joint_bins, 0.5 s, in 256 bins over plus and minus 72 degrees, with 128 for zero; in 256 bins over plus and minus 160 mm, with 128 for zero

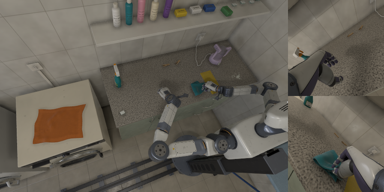R joints 60 49 -86 125 15 -57 68, 502 -86 47, 25 11 -96, 87 41 28, 0, tips 11 32 125, 19 39 121, 6 45 63, -10 43 56, -22 42 51. L joints 110 81 -113 126 60 -54 57, 500 313 162, 8 -11 -99, -100 0 -9, 47, tips 15 -15 125, 21 -78 125, 4 -78 125, -13 -78 122, -28 -80 109. Torso joints 753. Base. Camera 123 729 1196, 37 -23 -90, -34 -94 10

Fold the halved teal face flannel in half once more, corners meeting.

129 126 126 123 127 132 128 0 128 128 128 128 128 128 128 128 128 128 128 128 128 128 128 128 128 128 128 128 128 128 127 128 128 128 128 128 128 128 128 128 128 128 128 128 128 128 128 128 128 128
